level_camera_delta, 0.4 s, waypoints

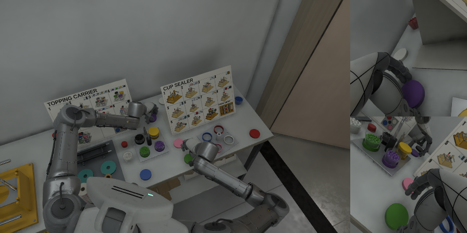R 66 1152 588, -1 100 1, -52 -1 85, 66, tips 12 10 134, 26 92 135, 7 91 136, -11 44 71. L -149 1188 857, 1 100 1, -40 2 -92, 65, tips 12 -10 134, 25 -91 135, 7 -91 135, -11 -43 71. Base. Camera 1203, -1 81 59, 100 1 0

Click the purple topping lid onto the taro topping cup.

R500500500500500500501t500500500i500500500m500500500r500500499 L500503500500500500496t500497500i500503500m500504500r500500499 B500500500
